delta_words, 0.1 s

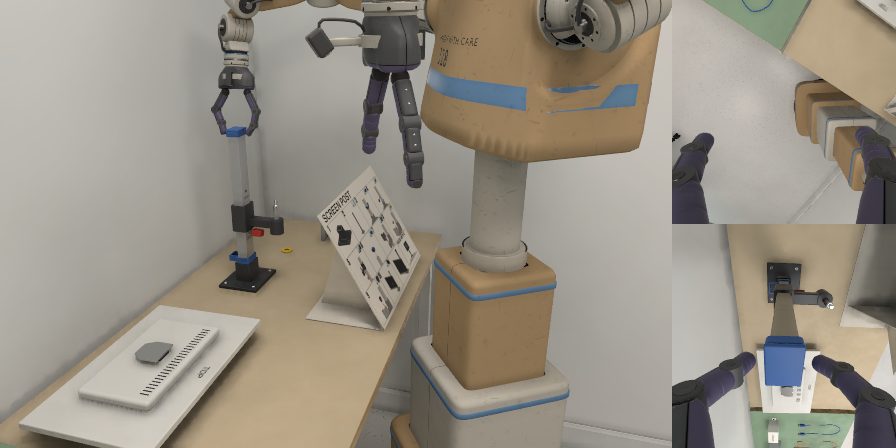R -252 274 1377, -6 98 -18, 95 0 -32, 52, tips 0 -35 146, 0 34 147. L 55 157 611, 0 100 0, -25 0 97, 126, tips 0 75 146, 0 -74 147. Base. Camera 1447, -1 36 93, 100 3 0

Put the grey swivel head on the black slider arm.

R up 5 away 1 open 1t500500500i500500500 L right 0 tipaway 0 B500500500
